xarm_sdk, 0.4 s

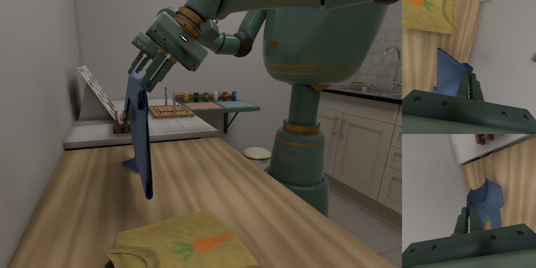R 586 -120 299, 61 3 -79, -79 -4 -62, 6. L 566 264 297, 62 3 -79, 78 4 62, 4. Base. Camera 601 772 347, -26 -92 -29, -96 27 2
right.set_servo_cartesian([586.2, -119.5, 298.7, -142.0, 0.0, -86.8])
right.set_gripper_position(46)
left.set_servo_cartesian([566.2, 264.1, 297.5, 141.8, 0.0, 92.9])
left.set_gripper_position(32)
base.move(0.0, 0.0, 0.0)

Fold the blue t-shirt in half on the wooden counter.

right.set_servo_cartesian([536.4, -121.0, 258.7, -141.6, -0.2, -86.8])
right.set_gripper_position(55)
left.set_servo_cartesian([517.4, 262.1, 257.5, 141.4, 0.1, 93.4])
left.set_gripper_position(0)
